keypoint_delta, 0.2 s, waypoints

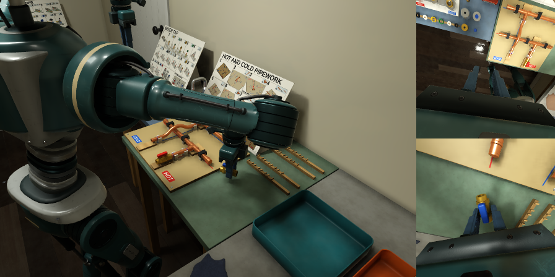R 80 632 706, 0 100 0, 43 0 90, 26. L -296 320 1059, 0 100 0, 57 0 -82, 30. Base. Camera 683, 0 58 82, 100 -1 0

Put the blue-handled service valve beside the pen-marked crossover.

R483486507512500523487500478 L500500500500500500500500500 B500500500
